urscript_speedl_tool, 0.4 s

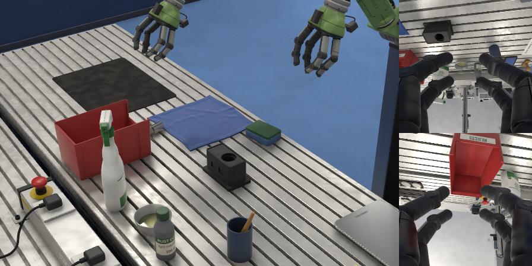R -177 772 1720, -51 78 -36, 66 8 -75, 39, tips 18 -28 146, 18 28 147, -18 28 147, -18 -28 147. L 245 699 1439, -39 90 -19, 43 0 -90, 33, tips 18 25 147, 18 -24 146, -18 -24 146, -18 24 146. Camera 1055, -2 52 85, 100 3 0

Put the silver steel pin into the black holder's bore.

speedl(in_tool([0.036, 0.005, 0.049, 0.00, 0.00, 0.00]), a=5) # right
rq_move(175) # right
set_thumb([0.000, 0.000, 0.000]) # right
set_index([0.000, 0.000, 0.000]) # right
set_middle([0.000, 0.000, 0.000]) # right
set_ring([0.000, 0.000, 0.000]) # right
speedl(in_tool([0.027, 0.001, 0.055, 0.00, 0.00, 0.00]), a=5) # left
rq_move(188) # left
set_thumb([0.000, 0.000, 0.000]) # left
set_index([0.000, 0.000, 0.000]) # left
set_middle([0.000, 0.000, 0.000]) # left
set_ring([0.000, 0.000, 0.000]) # left
